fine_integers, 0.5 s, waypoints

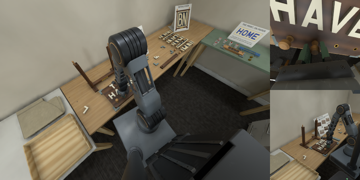R 350 28 808, 0 0 -100, 57 -82 0, 31. Base. Head -31 60. Camera -3 132 1497, 43 -26 -87, -52 -86 0
35008,2817,80799,-29961,-9302,-10,3146,0,0,0,-5439,10476

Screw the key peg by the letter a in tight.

35051,2864,80749,-21359,-23075,-23,3146,-56,0,0,-5439,10476
